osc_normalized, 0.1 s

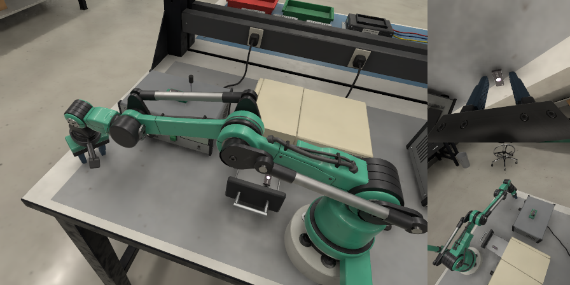R 541 -35 14, 28 -20 -94, 56 83 0, 35. Camera 167 282 504, 17 -68 -72, -95 -31 7

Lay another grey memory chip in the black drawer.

[0.000, 0.000, 0.000, 0.000, 0.000, 0.000, 0.19]
